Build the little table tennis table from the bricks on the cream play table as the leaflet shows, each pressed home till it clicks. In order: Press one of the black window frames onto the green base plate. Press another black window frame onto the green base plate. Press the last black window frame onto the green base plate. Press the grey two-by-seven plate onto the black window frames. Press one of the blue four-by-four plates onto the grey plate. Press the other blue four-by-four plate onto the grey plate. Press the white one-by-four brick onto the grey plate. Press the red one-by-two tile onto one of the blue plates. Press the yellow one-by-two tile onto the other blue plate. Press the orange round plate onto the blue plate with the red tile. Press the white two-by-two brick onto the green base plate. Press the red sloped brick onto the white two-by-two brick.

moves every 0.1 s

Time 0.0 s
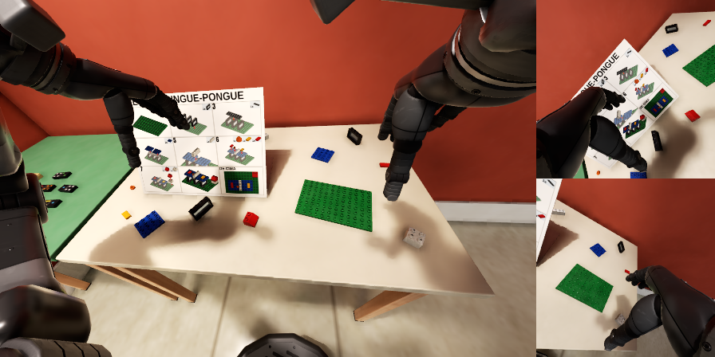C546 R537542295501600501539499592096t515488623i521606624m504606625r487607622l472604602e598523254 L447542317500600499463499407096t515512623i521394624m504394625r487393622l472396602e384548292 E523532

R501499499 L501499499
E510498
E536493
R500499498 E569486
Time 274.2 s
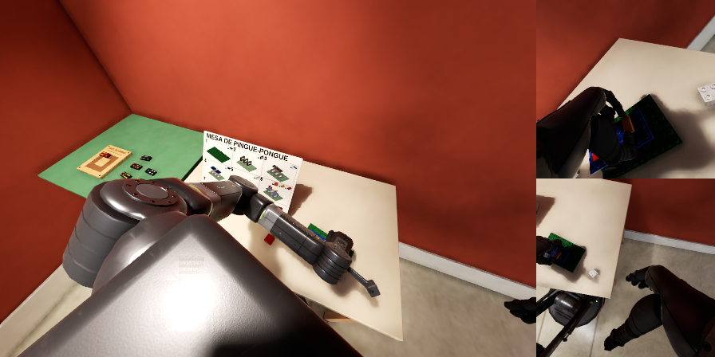C552 R618603242442578476548557567096t515488623i521606624m504606625r487607622l472604602e619556161 L559663293504600501436503423016t517475607i517433608m506455562r490457556l478458551e478612322 E540552

hold
L499499500
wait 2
L499500500
L499501500500499501500
L499503500500498501500
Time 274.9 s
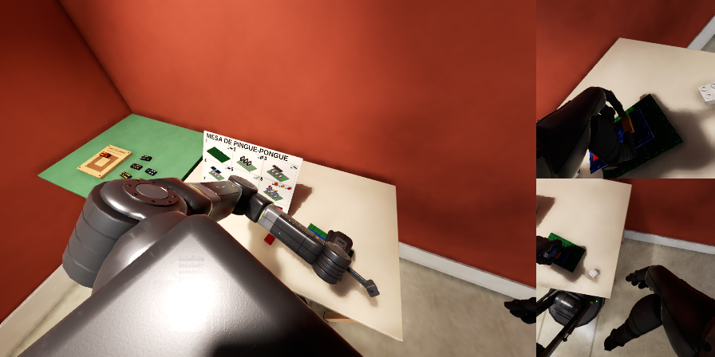C552 R618603242442578476548557567096t515488623i521606624m504606625r487607622l472604602e619556161 L558663293503600501436503423016t516474607i518432608m506455562r490457556l478458551e478612322 E540552

L500504500500497500500
L500505500500497500500
L499505500500497500500
L499505500
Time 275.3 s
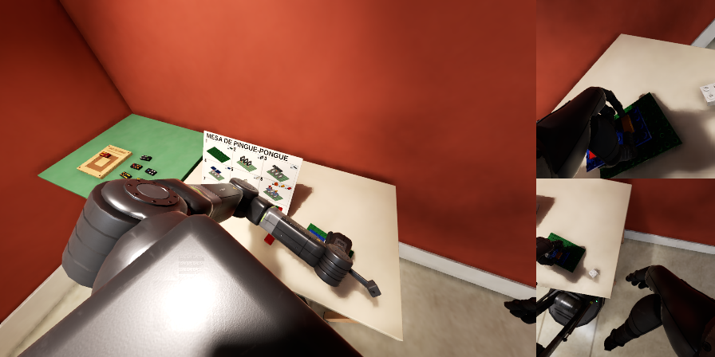C552 R618603242442578476548557567096t515488623i521606624m504606625r487607622l472604602e619556161 L559665293503600501439502421016t516474607i518432608m506455562r490457556l478458551e478613320 E540552

L499504500500499500500
L500502500501499500500
hold
hold
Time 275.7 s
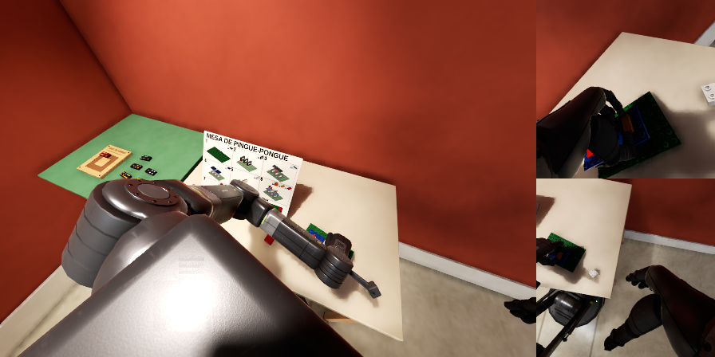C552 R618603242442578476548557567096t515488623i521606624m504606625r487607622l472604602e619556161 L559666293503600502440503420016t516474607i518432608m506455562r490457556l478458551e479614319 E540552

hold
L499500500
L499501500499498500500
L500502500t502492497
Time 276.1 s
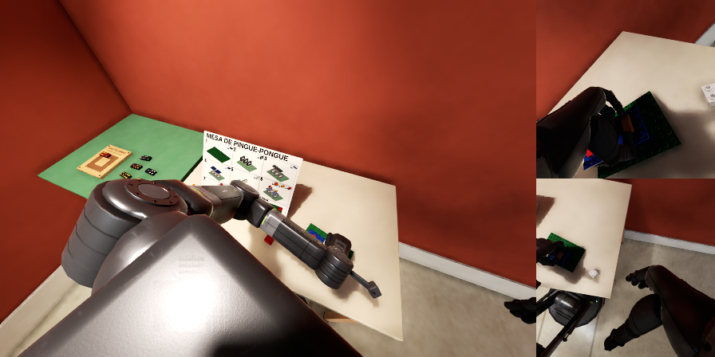C552 R618603242442578476548557567096t515488623i521606624m504606625r487607622l472604602e619556161 L559666293503600501441503419016t516474607i518432608m506455562r490457556l478458551e479614319 E540552

L500502500500498500500
L499502500
L499502500
hold
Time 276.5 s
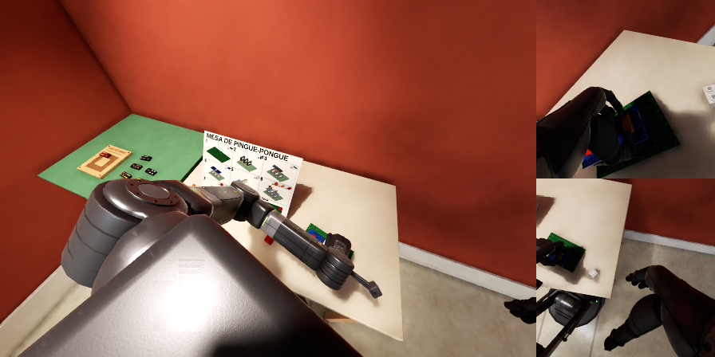C552 R618603242442578476548557567096t515488623i521606624m504606625r487607622l472604602e619556161 L559667293503600502442503418016t516475607i518433608m506455562r490457556l478458551e479615318 E540552

L499502500
L499502500
L499503500
hold
hold
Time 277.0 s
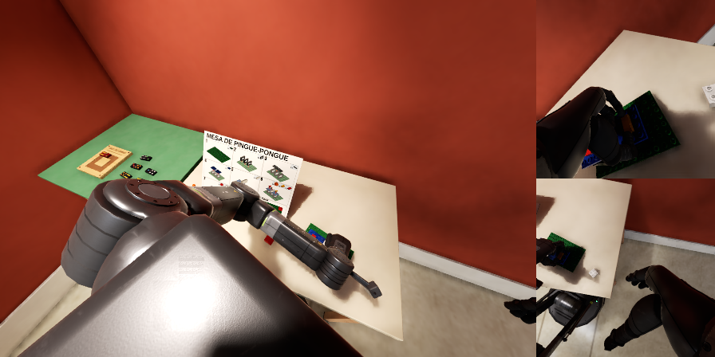C552 R618603242442578476548557567096t515488623i521606624m504606625r487607622l472604602e619556161 L559667293503600502442503418016t516474606i518432608m506455562r490457556l478458551e479615318 E540552

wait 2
R499497501 L499500500t501496499i500505499
L499501500t500500501i500501500
Lt500501500i500499500
Lt500502500i500498500
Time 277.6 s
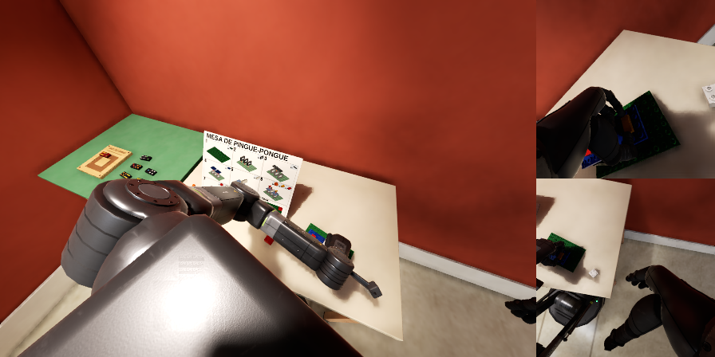C552 R618603242442578476548557567096t515488623i521606624m504606625r487607622l472604602e619556161 L559667293503600501442503418016t516475606i518432608m506455562r490457556l478458551e479615318 E540552

L498500500
Lt500502500
L499498500i500499500
L500496500t500502501
L500494500i500499500m500500501
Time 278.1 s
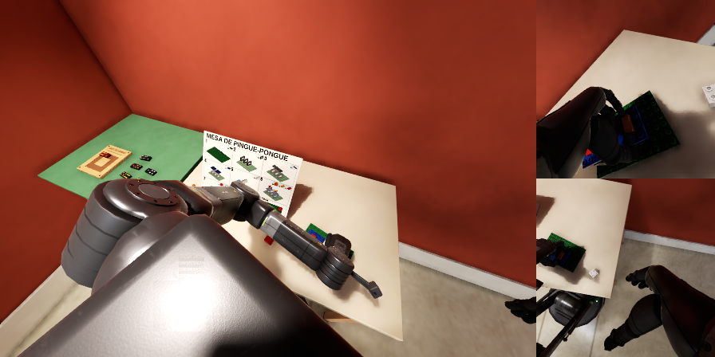C552 R618603242442578476548557567096t515488623i521606624m504606625r487607622l472604602e619556161 L559666293503600501442503418020t516477606i518430608m506455562r490457556l478458551e479615318 E540552

L499494500t500500501m500501505r500501502l500501501
L499496501t500499500i499500500m500501506r500502506l501502505
Lm500500506r500501505l501502504
Lm500500506l501501506
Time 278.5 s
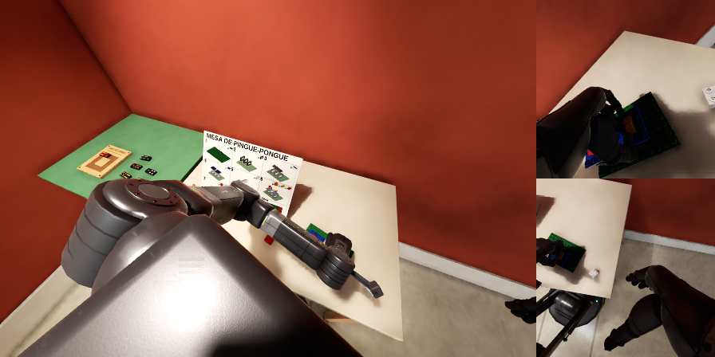C552 R618603242442578476548557567096t515488623i521606624m504606625r487607622l472604602e619556161 L559665293503600501442503418019t516477607i517430608m506456569r490459561l478460555e479615318 E540552

L499499500m500501505r501502503
Lt501500500m500501504r501502504l500501504
L499499501500501500500t501495500i500505500r500500504
L499499502500502501500i501505500
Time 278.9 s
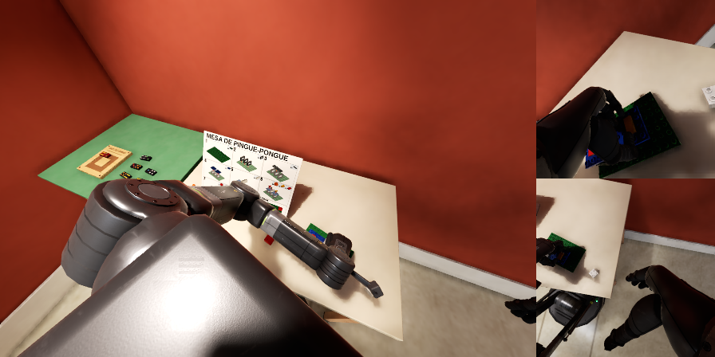C552 R618603242442578476548557567096t515488623i521606624m504606625r487607622l472604602e619556161 L559665293502600502442503419015t517474607i517432608m506457574r490460565l478461560e479615318 E540552

L499499503500502501500i501505500
Li500505500
Lt500499500i500505500
Lt500498500i500505500
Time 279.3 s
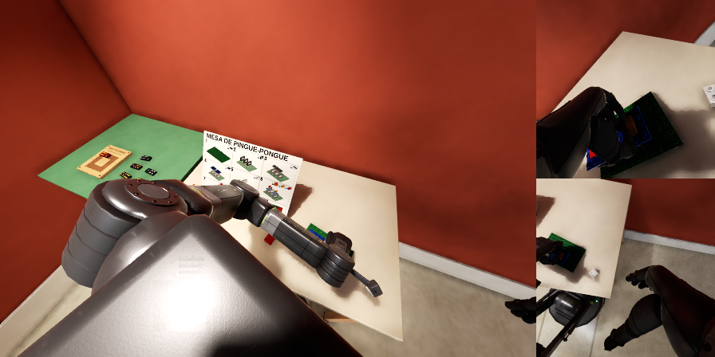C552 R618603242442578476548557567096t515488623i521606624m504606625r487607622l472604602e619556161 L559665293502600501441502420008t517471607i518438608m506457574r490459566l478461560e479614319 E540552

Lt500497500i500505500
Lt501496500i501505500
Lt501496500i501505500
Lt500496500i501505500
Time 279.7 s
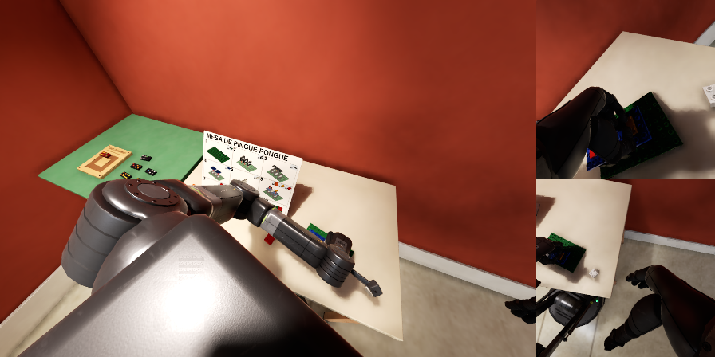C552 R618603242442578476548557567096t515488623i521606624m504606625r487607622l472604602e619556161 L559665293502600501441502420001t518467607i519444608m506457574r490459566l478461560e479614319 E540552

Lt500497499i501505499
Lt499497499
Lt500497500i500502500
Lt500497500
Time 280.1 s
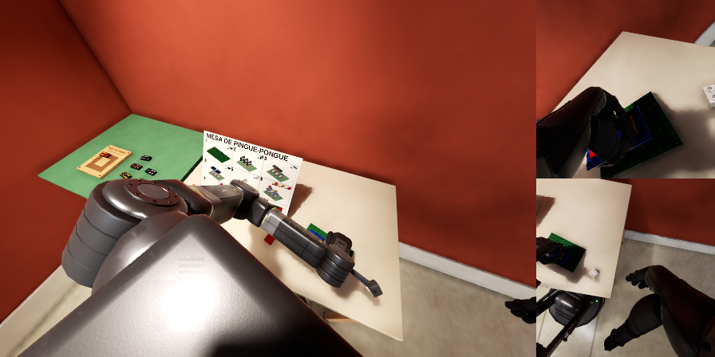C552 R618603242442578476548557567096t515488623i521606624m504606625r487607622l472604602e619556161 L559665293502600501441502420000t517463607i519448608m506457574r490459566l478461560e479614319 E540552

Lt500496500
L500500500t500495500
L500503500t500495500
L500507500t500498498i500503498m500500499r500500499l501500499
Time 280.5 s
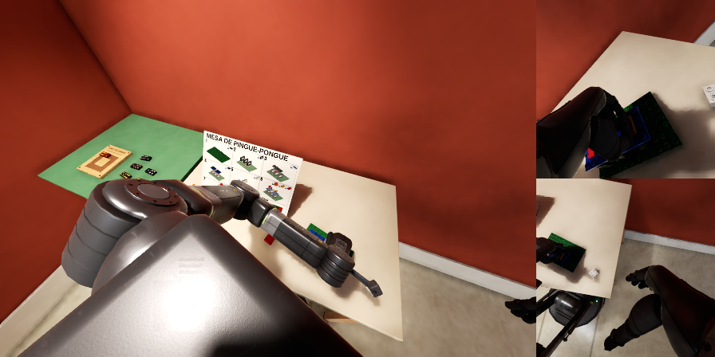C552 R618603242442578476548557567096t515488623i521606624m504606625r487607622l472604602e619556161 L559666293502600501441502420000t517459607i519448608m506457574r490459566l478461560e479614319 E540552

L500508501m500500497r500500497l501499498
L499508501t501497498i501505498l501500497
L498508500t501494497i501506497m500500497r500500497
Lt501492497i501507497m500500497r500500497l500500498
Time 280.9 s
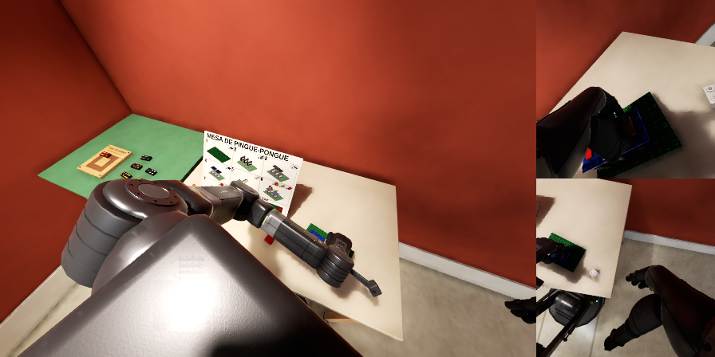C552 R618603242442578476548557567096t515488623i521606624m504606625r487607622l472604602e619556162 L560667294503600502441503420000t517460605i519449606m507457571r490460562l479461557e479615318 E540552

Lm500500497r500500497l501499498
Lm500500497r500500497l501499498
Lm500500497r500500497l501499498
R500499501 Lm500500497l500500498
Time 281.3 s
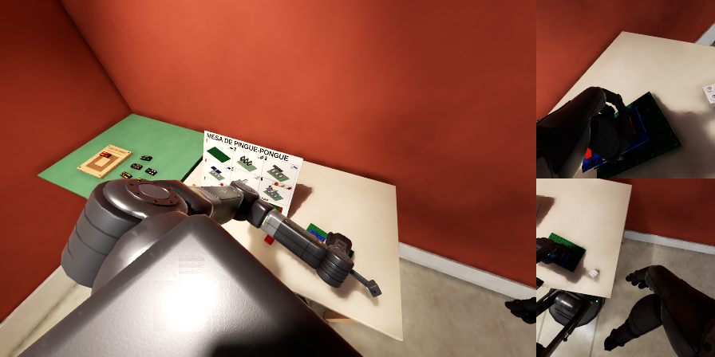C552 R618603242442578476548557567096t515488623i521606624m504606625r487607622l472604602e619556162 L560667294503600502441503420000t517459605i522450606m507457567r490460559l479460554e479615318 E540552

L498507500m500500497r500499497l500500498
hold
Lm500499498l500499499
Lr499499499l500499499
L498508500m500499499
Lm500499499r500498499l500499499
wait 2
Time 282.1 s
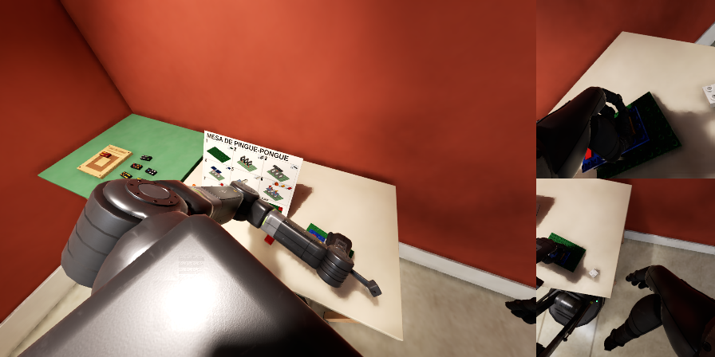C552 R618603242442578476548557567096t515488623i521606624m504606625r487607622l472604602e619556162 L560667294503600502441503420000t517459605i522450606m507455563r490457556l478458551e479615318 E540552

R500497501 L499495500t502495498i499505498m500500501r500500501l500500501
L497491500t501502501i498498500m500501505
L497481502t501509501i498489501m500502510r500502505l501502504
L493474504t500511501i498485501m500500508r500503509l501502507
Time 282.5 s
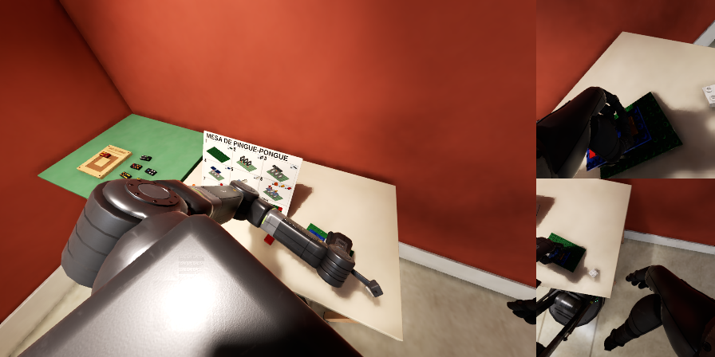C552 R618602242442578476548557567096t515488623i521606624m504606625r487607622l472604602e618556161 L559664293502600501441502420000t518462606i520447607m507456568r490458558l478459553e478614319 E540552

L483474511t500510502i498488501m500500506
R498499501 L471482518t500505500i498494500l500501504e476489519
L463491524r500500502e465488521
L459497523500498500500e460489518
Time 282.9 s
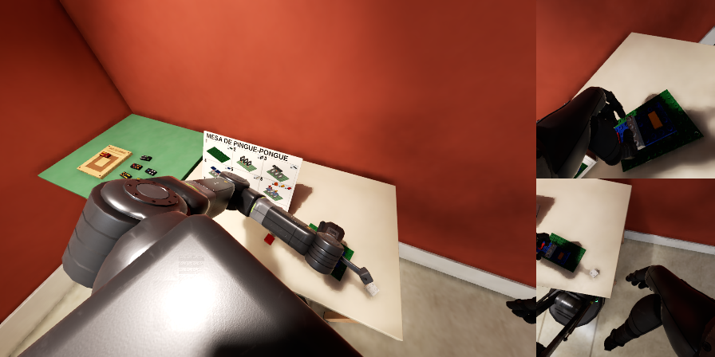C552 R618602242442578476548557567096t515488623i521606624m504606625r487607622l472604602e619556161 L549656300502600502441502420011t518471607i518435607m507456574r490460566l479461559e470610326 E540552

L456501517499495501500e459493511
L452503511498492501500e459494505
L452504508498490501500e460495502
L452506507499490501500e460494500
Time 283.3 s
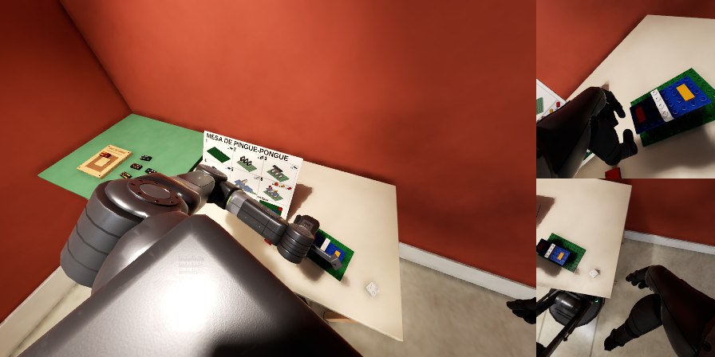C552 R618602242442578476548557567096t515488623i521606624m504606625r487607622l472604602e619556161 L531657305501600500449500414011t518472606i518435607m507456574r490460566l479461559e453607329 E540552

L452506507499490501500e460492499
L452505508499490501500e460488499
L452505508498489501500e460485499
L452506507498489501500
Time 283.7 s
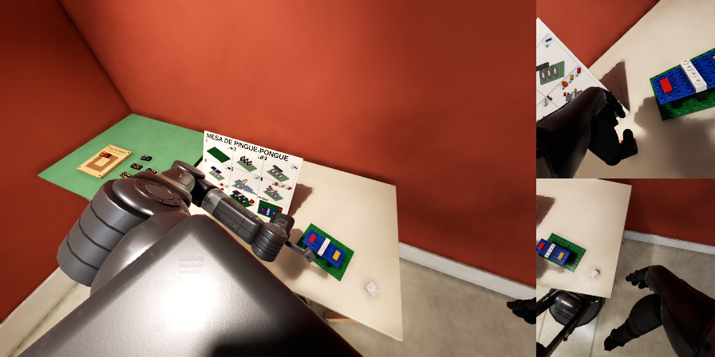C552 R618602242442578476548557567096t515488623i521606624m504606625r487607622l472604602e619556161 L515659308500600499460499409011t518472606i518435607m507456574r490460566l479461559e437603329 E540552

L451506506498490502500
L452505506498490501500
L453505509499490501500
L453504513499490501500
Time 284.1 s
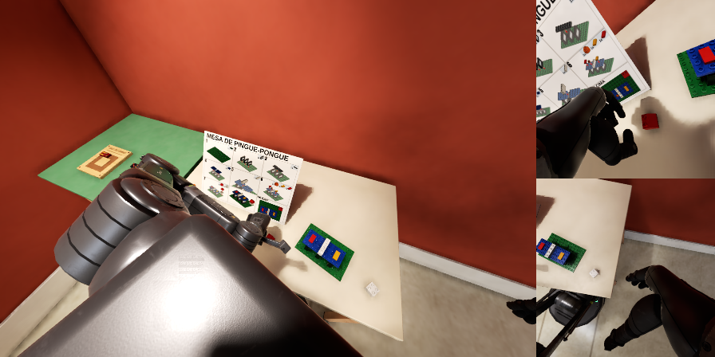C552 R618602242442578476548557567096t515488623i521606624m504606625r487607622l472604602e619556161 L493662310499600496475496403011t518472606i518435607m507456574r490460566l479461559e421594327 E540552

L454503518500491501500
L456502521501492500500e471460501
L456501522501492500500
L456501522501492500500
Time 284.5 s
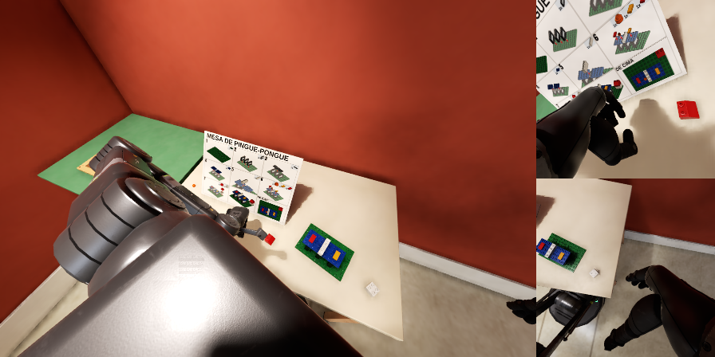C552 R618602242442578476548557567096t515488623i521606624m504606625r487607622l472604602e619556161 L475663318500600496487496401011t518472606i518435607m507456574r490460566l479461559e409579327 E540552

L456502521500492500500
L458502520501492500500
L457502521501492501500
L456501522501492500500
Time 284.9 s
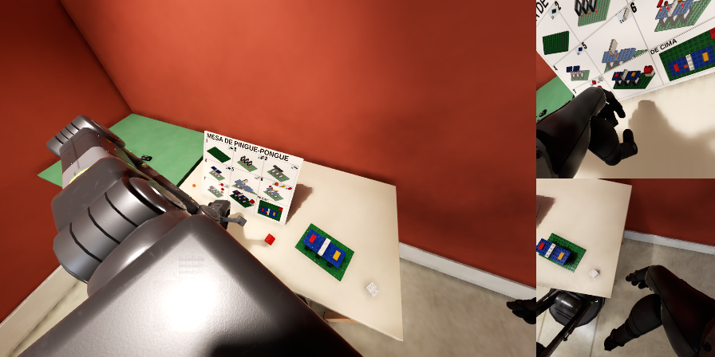C552 R618602242442578476548557567096t515488623i521606624m504606625r487607622l472604602e619556161 L458664326500600497498497400011t518472606i518435607m507456574r490460566l479461559e402564325 E540552

L455500523501492500500
L456500522501492500500
L456500522500491501500
L456501523500492500500
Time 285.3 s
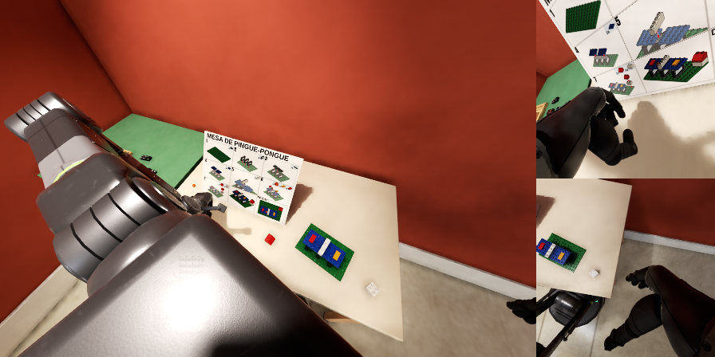C552 R618602242442578476548557567096t515488623i521606624m504606625r487607622l472604602e619556161 L442664334500600498508498400011t518472606i518435607m507456574r490460566l479461559e399551323 E540552

L457501522501492500500
L457500521501492500500
L458500521501492500500
L458501522501492501500
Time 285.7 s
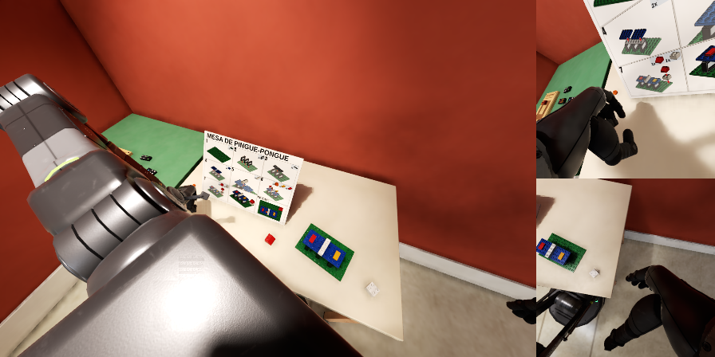C552 R618602242442578476548557567096t515488623i521606624m504606625r487607622l472604602e620556161 L422665344501600499521499402011t518472606i518435607m507456574r490460566l479461559e398544322 E540552

L462502525501494501500
L468502528501497500500
L479503536502503499500
L490504543502509499500
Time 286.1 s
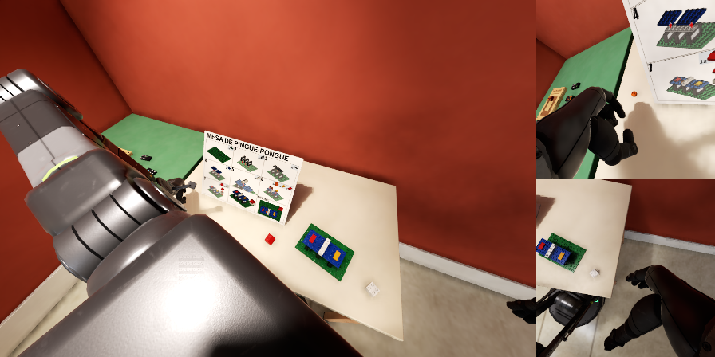C552 R618602242442578476548557567096t515488623i521606624m504606625r487607622l472604602e620556161 L409666355501600501524501403011t518472606i518435607m507456574r490460566l479461559e398543322 E540552

L497504547502512499500
L499504546502513499500
L500506539502511499500
L500510531502508499500
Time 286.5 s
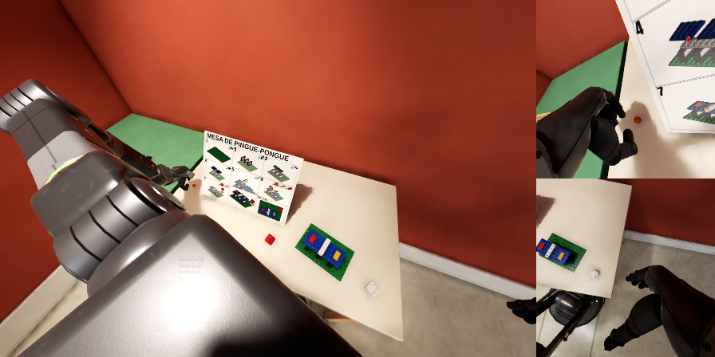C552 R618602242442578476548557567096t515488623i521606624m504606625r487607622l472604602e620556161 L408668374503600503508503400011t518472606i518435607m507456574r490460566l479461559e398548322 E540552

L501514519501505500500
L502515510
L503510503
hold
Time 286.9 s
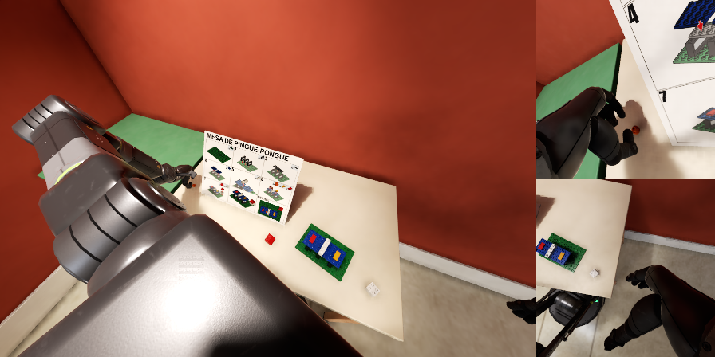C552 R618602242442578476548557567096t515488623i521606624m504606625r487607622l472604602e620556161 L409674379504600503503503400011t518472606i518434607m507456574r490460566l479461559e400555324 E540552

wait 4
L501500499
hold
hold
L501499500
hold
hold
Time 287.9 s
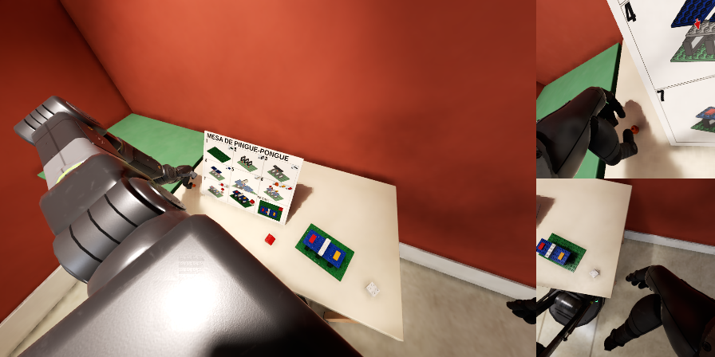C552 R618602242442578476548557567096t515488623i521606624m504606625r487607622l472604602e620556161 L409674379503600504503503400011t518472606i518434607m507456574r490460566l479461559e400555324 E540552

L501501500t500499500i500501500
L500503500t500496499i500504499m500500499r500500498l500500499
L499507500t500499500i500501500m499500500r499500500l501500500
L499508500t500496499i500503499m500500499r500499499l500500499
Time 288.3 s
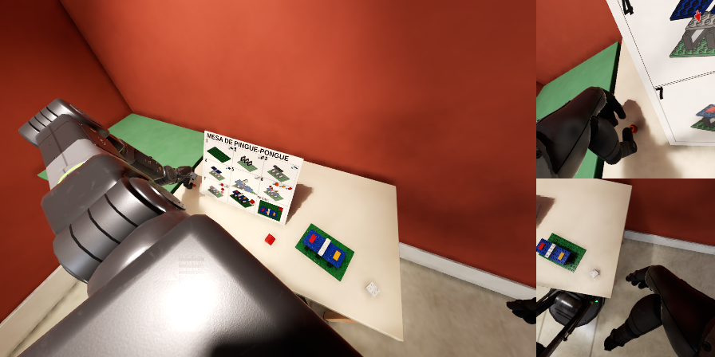C552 R618602242442578476548557567096t515488623i521606624m504606625r487607622l472604602e620556161 L408676379503600504503503400008t518469606i518437607m506456573r490460566l479461559e400557324 E540552

L499509499500499499500t500501501i500499501m500500501r500500501l500500501
L499509499l500500501
L499507499
L499504500t500501500
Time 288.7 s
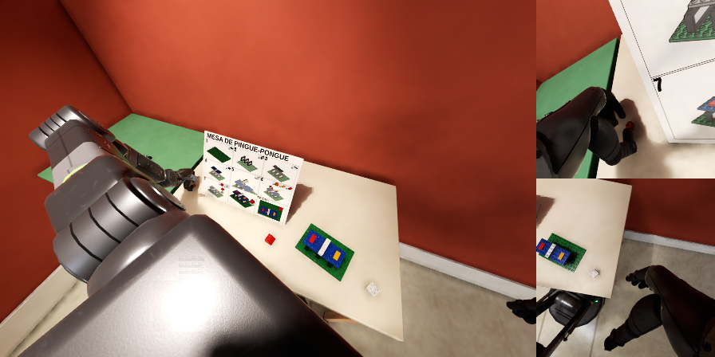C552 R618602242442578476548557567096t515488623i521606624m504606625r487607622l472604602e620556161 L408680379504600504504503400009t518470607i518436608m506456574r490460566l479461560e401560324 E540552

L500502500
hold
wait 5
L501500499
hold
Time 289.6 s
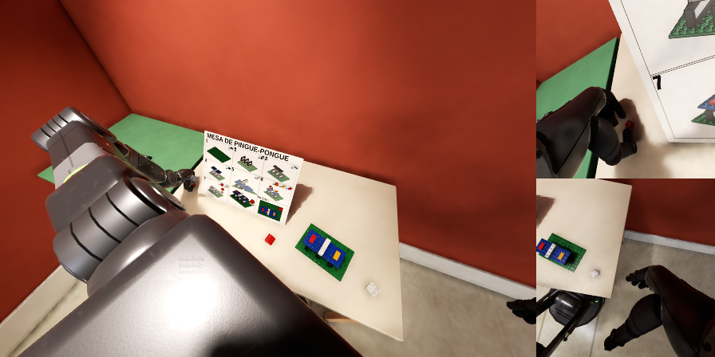C552 R618602242442578476548557567096t515488623i521606624m504606625r487607622l472604602e620556161 L408680378504600504504504400009t518470606i518436608m506456574r490460566l479461560e401561324 E540552

L500501499
L500501499
L500502499
hold
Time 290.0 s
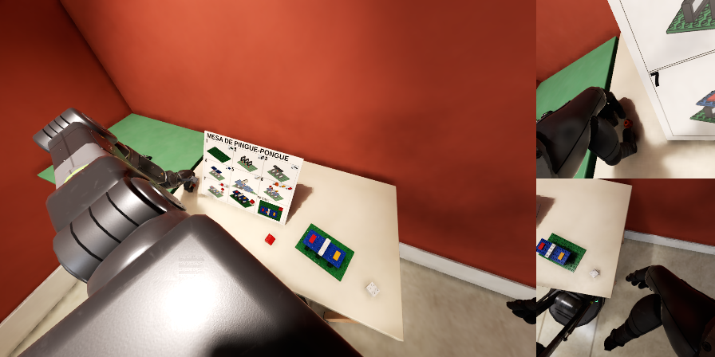C552 R618602242442578476548557567096t515488623i521606624m504606625r487607622l472604602e620556161 L408681378504600504504503400009t518470606i518436608m506456574r490460566l479461560e401562325 E540552

L500501500
hold
L501500500
L501500500
hold
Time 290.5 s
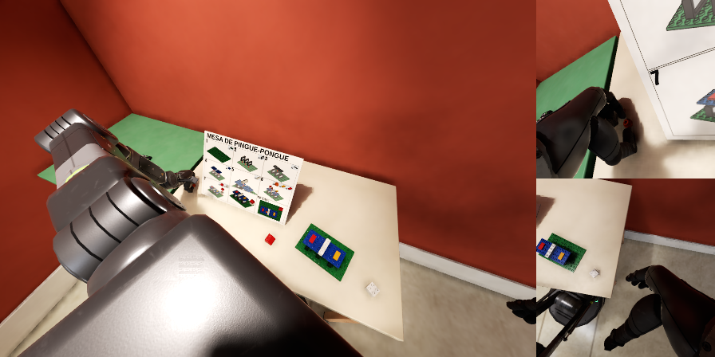C552 R618602242442578476548557567096t515488623i521606624m504606625r487607622l472604602e620556161 L408682378504600504504503400009t518470606i518436608m506456574r490460566l479461560e401562325 E540552

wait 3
L501500500
hold
L501500500
L500500500
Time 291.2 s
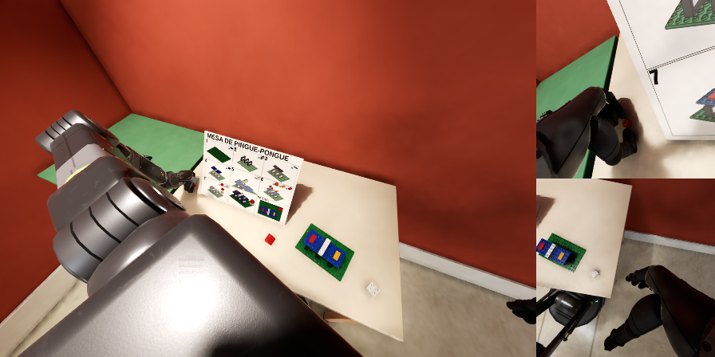C552 R618602242442578476548557567096t515488623i521606624m504606625r487607622l472604602e620556161 L408682378504600504504503400009t518470606i518436608m506456574r490460566l479461560e401563325 E540552

L501501500
hold
L501500500
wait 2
R501497500 L501498500
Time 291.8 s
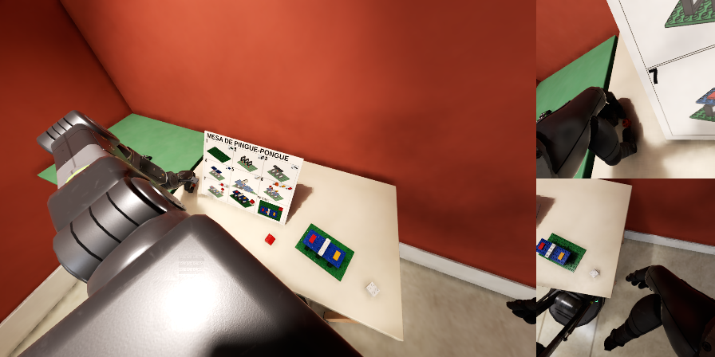C552 R618602242442578476548557567096t515488623i521606624m504606625r487607622l472604602e620556161 L408682378504600504504503400009t517470606i518436608m506456574r490460566l479461560e401563325 E540552

L500496500
hold
hold
L501499500
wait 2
Lt500495500i500505500
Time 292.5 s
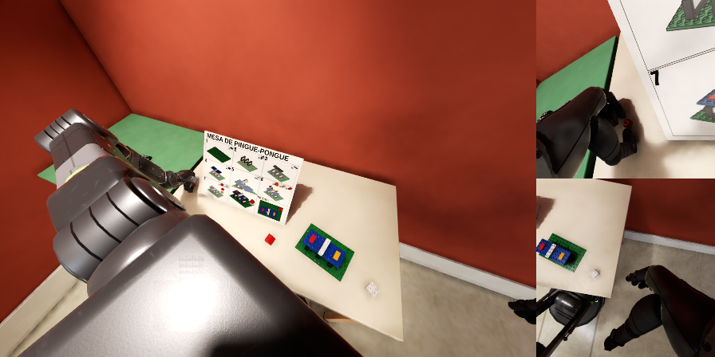C552 R618601242442578476548557567096t515488623i521606624m504606625r487607622l472604602e620556161 L408682378504600504504503400009t518470606i518436608m506456574r490460566l479461560e401562325 E540552

hold
Li501505500
Lt500498500i501505500
Lt500501499i500502499
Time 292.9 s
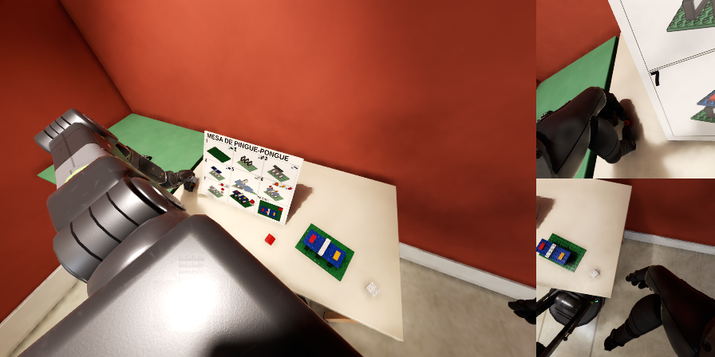C552 R618601242442578476548557567096t515488623i521606624m504606625r487607622l472604602e620556161 L408682378504600504504504400003t518466607i518441609m506456574r490460566l479461560e401562325 E540552

Lt500499498i500504497m500500498r500499498l500499498
Lm500500497r500500497l501500497
Lt501496499i501504499m500500497r500500497l501500497
Lt501496498i501505498m500500497r500500497l501500498
